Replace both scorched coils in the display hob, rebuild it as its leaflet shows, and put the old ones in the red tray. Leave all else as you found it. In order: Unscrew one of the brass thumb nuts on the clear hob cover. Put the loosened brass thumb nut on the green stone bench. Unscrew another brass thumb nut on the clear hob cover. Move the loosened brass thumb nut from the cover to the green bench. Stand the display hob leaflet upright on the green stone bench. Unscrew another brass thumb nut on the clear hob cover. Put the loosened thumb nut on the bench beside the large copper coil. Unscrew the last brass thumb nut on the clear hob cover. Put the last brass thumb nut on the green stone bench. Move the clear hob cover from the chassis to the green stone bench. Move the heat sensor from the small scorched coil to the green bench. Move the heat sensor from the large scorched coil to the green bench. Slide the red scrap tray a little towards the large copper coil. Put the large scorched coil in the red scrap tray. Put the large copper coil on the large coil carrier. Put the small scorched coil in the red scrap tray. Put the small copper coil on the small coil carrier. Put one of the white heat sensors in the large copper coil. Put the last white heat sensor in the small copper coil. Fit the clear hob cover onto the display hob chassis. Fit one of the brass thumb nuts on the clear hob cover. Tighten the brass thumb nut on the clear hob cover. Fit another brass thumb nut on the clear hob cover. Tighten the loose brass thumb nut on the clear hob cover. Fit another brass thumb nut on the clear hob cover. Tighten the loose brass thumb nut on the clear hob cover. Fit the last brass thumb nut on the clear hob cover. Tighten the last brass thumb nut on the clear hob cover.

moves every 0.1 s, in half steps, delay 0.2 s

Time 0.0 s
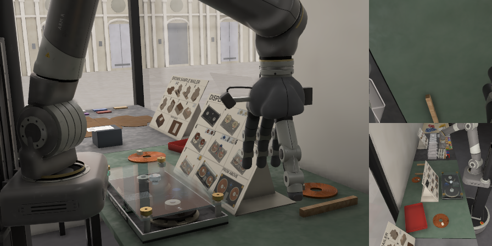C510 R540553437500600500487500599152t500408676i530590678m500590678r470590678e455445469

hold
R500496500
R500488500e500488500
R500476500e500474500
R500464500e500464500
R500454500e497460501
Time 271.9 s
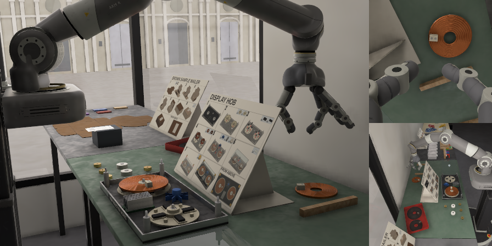C510 R580561542496600500600504493030t500472676i530623659m500526678r470624657e492458541

R498584499
R500560500
R500538500
R500518500
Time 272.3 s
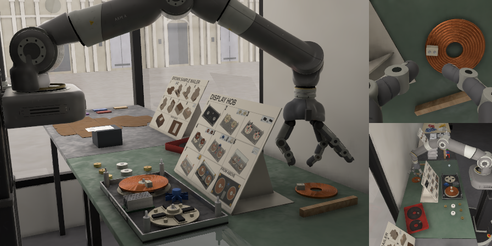C510 R580582542496600500600504493030t500472676i530623659m500526678r470624657e496468541

R498506499
hold
hold
R502516501501502498500
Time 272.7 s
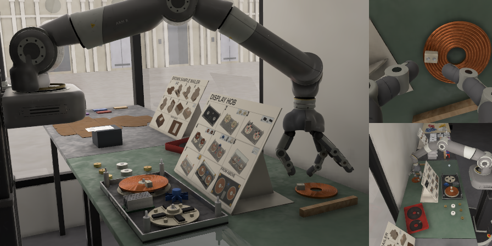C510 R580586542497600500600503493030t500472676i530623659m500526678r470624657e496469541

R502530501
R500536500
R500534500
R500530500
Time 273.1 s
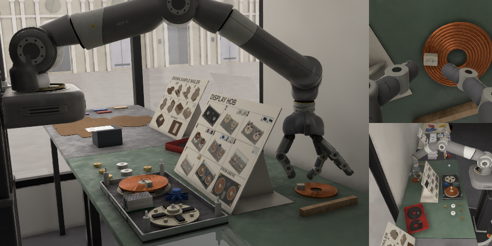C510 R581590542498600500600503492030t500472676i530623659m500526678r470624657e497472541

R500522500
R500512500
R500504500500502500500
Rm500501501
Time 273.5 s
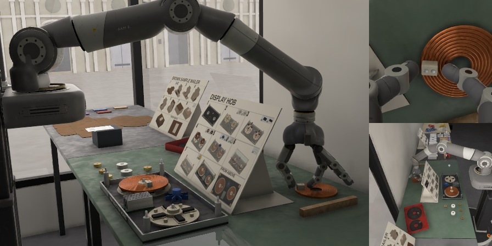C510 R581596542498600500600502492029t500472676i530623659m500525677r470624657e498476541

R498504499500500500500m500502501
hold
R497502501
Rt500504500i500502498m500498501
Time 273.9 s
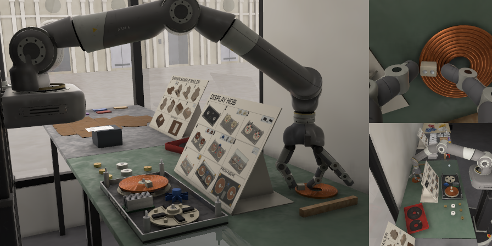C510 R581596542498600500600502491029t500472676i530623659m500525677r470624657e498476541

R500504500t500505500m500496500
Rt500505500
Rt500499500m500495500
Rt500499500
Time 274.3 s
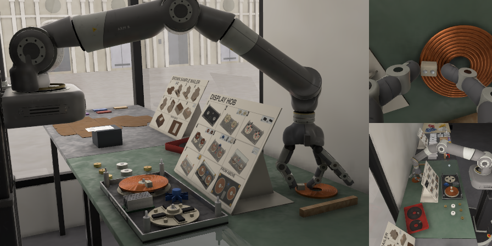C510 R581596542498600500600502491025t500475676i530622659m500523678r470624657e498476541

Rm500496501
Rm500496501
Rm500496501
Rm500495500
Rm500494500
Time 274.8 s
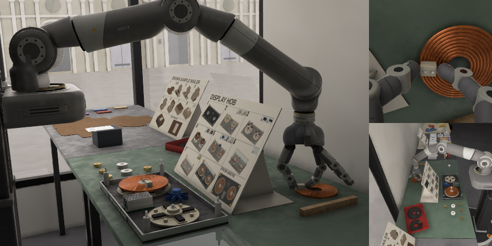C510 R581596542498600500600502491020t500474676i530622659m500517678r470624657e498476541

Rt500507498i500502498m500491496r500499501
Rt500519493i500499501m500473487r500494505
Rt500530486i500495504m500459475r500493506
Rt500532484i500492506m500456471r500492506
Ri500492506m500455472r500492506
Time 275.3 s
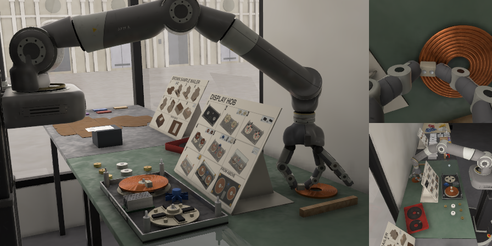C510 R581596542498600500600502491015t500476675i530620661m500515677r470620661e498476541

Rt500531485i500492506r500492506
R497500501i500492505r500492505
R497494501i500493504r500492505
R498484499i500495503r500492505
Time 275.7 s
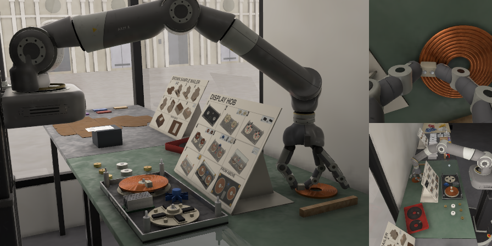C510 R581596542498600500600502491015t500477675i530609669m500515677r470610668e498476541

R500470500i500494504r500492505
R500456500i500494503r500492504
R500436500t500529486i500497502m500454470r500495502
R500414500t500528487i500499500m500453469r500497501
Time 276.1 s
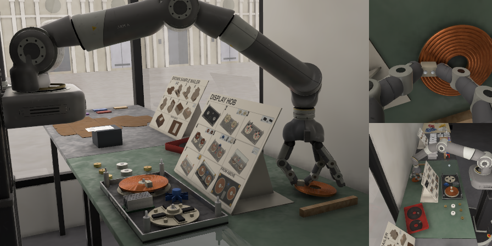C510 R581591542498600500600502491014t500479674i530601674m500516678r470600674e497472541

R502396501i500498501r500497501
R500384500i500499500
R500376500i500498501
R500374500
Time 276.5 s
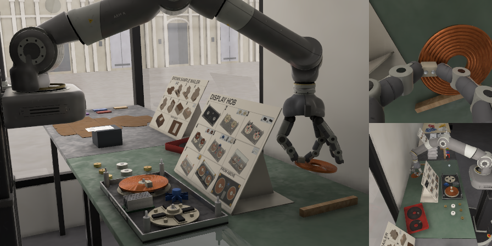C510 R581569542498600501600502491014t500479674i530599675m500516678r470596676e492458541

R502376501i500497501
R500376500
R491378496500492500500
R478382487500484500500i500498500
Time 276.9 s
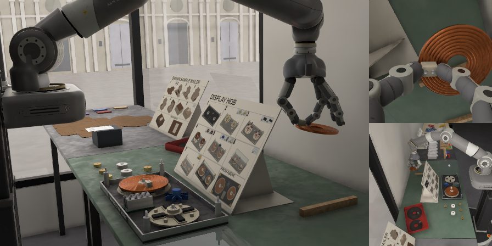C510 R581542542498600501600502491014t500479674i530596676m500516678r470595676e486447541

R452398470500468500500
R427420458501450498500
R406450445499438497500
R397476438500430496500
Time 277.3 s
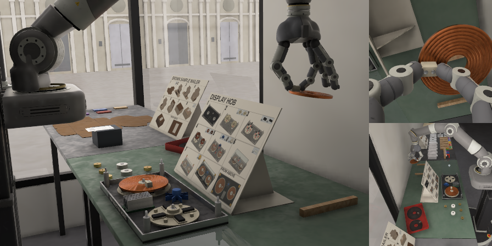C510 R571520536499600501599501516014t500479674i530594676m500516678r470595676e474430537

R396492436502428496500
R396496436503428499500
R395496437503428499500
R395496437503430499500t500527488m500452468
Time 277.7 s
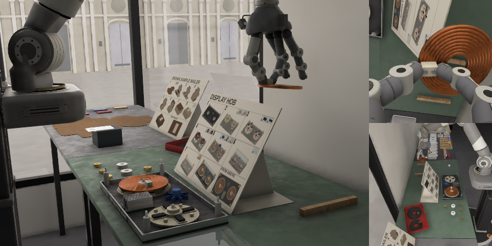C510 R545517521502600502571497571014t500479674i530594676m500516678r470595676e454413528

R395498437504430500500
R396498436504428500500
R400498436504430502500
R399500437504432502500
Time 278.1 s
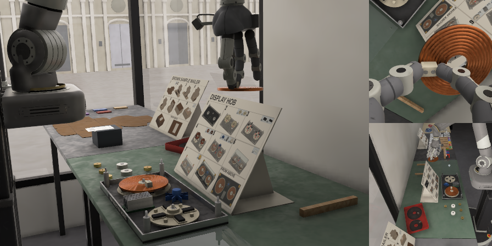C510 R524517509502600506529494595014t500479674i530594676m500516678r470595676e436405524

R402514441505434503500
R406530443505434503500
R424560451504446502500
R442590463501462503500
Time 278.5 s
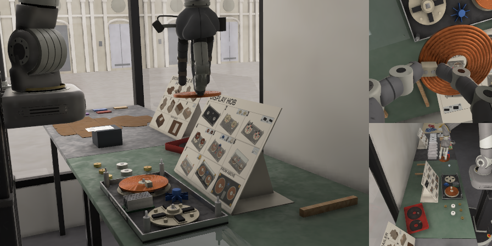C510 R502521496498600509478491597014t500479674i530594676m500516678r470595676e425402522

R467610477501478503500
R487616489501492503500
R496620498
R499620502500500500500
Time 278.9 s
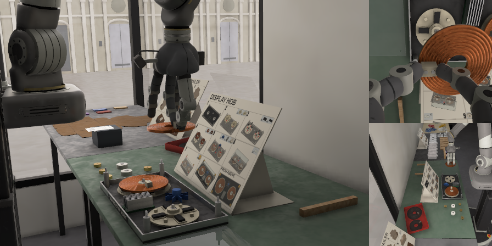C510 R494547490495599509459490591014t500479674i530594676m500516678r470595676e434406515

R499618502
R500616500
R500602500
R502584501
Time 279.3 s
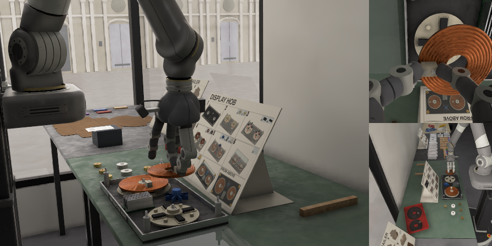C510 R493571490494599509459489590014t500479674i530594676m500516678r470595676e451417504

R502560501m500452467
R500540500
R500518500
R500504500
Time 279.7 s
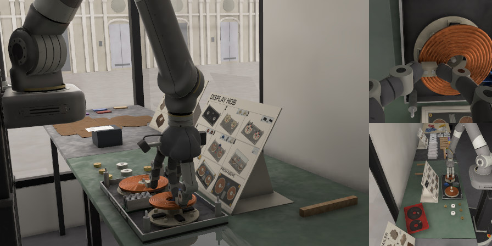C510 R494585490495599509459490591014t500479674i530594676m500516678r470595676e461426499

hold
hold
R500500500503500499500
R499504497504500500500
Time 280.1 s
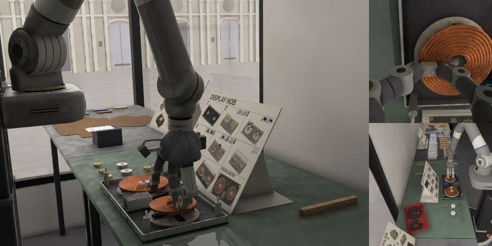C510 R494586490495599509459490591014t500479674i530594676m500516678r470595676e461426498

R497508496508502502500
R499508497
R501508498
R500508500
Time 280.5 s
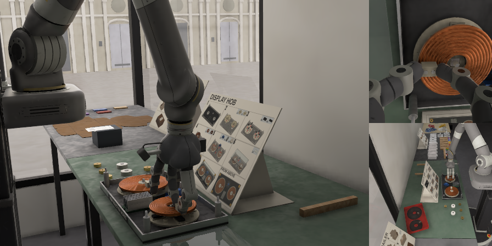C510 R494588490495599513460486591014t500479674i530594676m500516678r470595676e461428494

R499506502t500526489m500451466
R500506500
R498506499
R500504500
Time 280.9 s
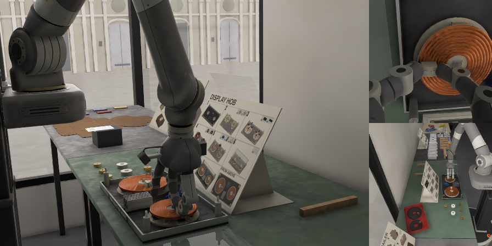C510 R494590490495599513460486591014t500478674i530594676m500516678r470595676e462430494

hold
hold
R500498500
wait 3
R500500500t500521492m500461477
Rt500507498m500485494
Rt500499500m500501500
Rt500498500m500502500
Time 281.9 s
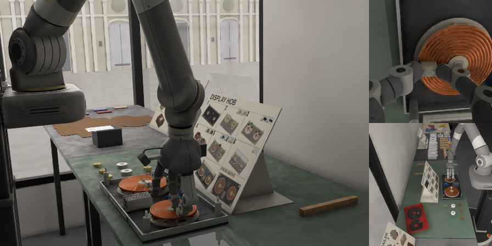C510 R494590490495599513460486591015t500478675i530594676m500516678r470595676e462430493

Rt500497500m500502499
Rt500496500m500502499
Rt500493500i500513493m500508499r500514493
Rt500495501i500517491m500507500r500520489
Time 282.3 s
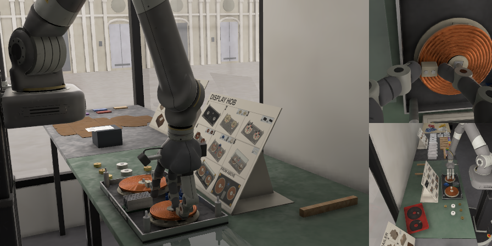C510 R494590490495599513460486591022t500475675i530594676m500520678r470595676e462430493

Rt500498501i500521488m500504500r500519488
Rt500501501i500514491r500515489
R500498500i500511492r500511492
R500486500i500508493r500507494
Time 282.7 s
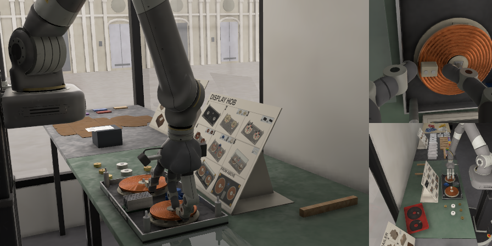C510 R494590490495599513460486591032t500471676i530616664m500526678r470617663e462430493

R498470504i500506495r500503497
R495452515500498500500r500503497
R491442531498494499500r500503497
R489452564498488499500
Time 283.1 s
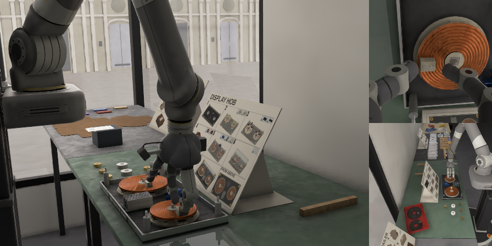C510 R493582492495599513459487590031t500472676i530624657m500526678r470621660e458425496

R484470592497482501500r500503497
R485480608496480500500r500503497
R488484610496480498500r500503497
R490484611498480499500
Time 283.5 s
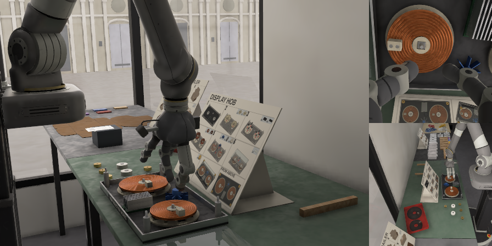C510 R490576509495599509448489585031t500472676i530624657m500526678r470619662e454417509

R495484611498480499500r500503497
R497486612496480498500r500503497e494486575
R497486612497480496500r500503497e493488574
R488486612499480497500
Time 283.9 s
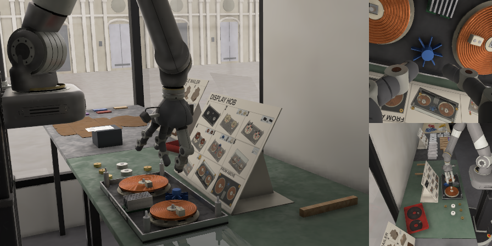C510 R489572534495600506436492576031t500472676i530624657m500526678r470617664e453413525

R480486608499480497500r500505496
R474486608499480497500
R467484609498480499500r500506495
R460484605498482499500r500505496
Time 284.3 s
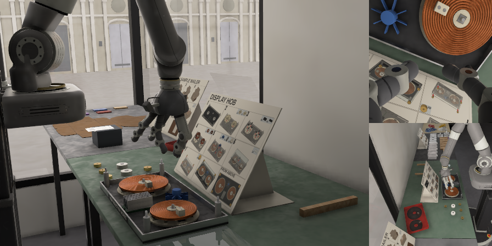C510 R485569558497600503425495566031t500472676i530624657m500526678r470619662e449410540

R455486601499482497500r500505496
R453486597499480497500
R451488592499480497500
R458502577499484497500r500502498
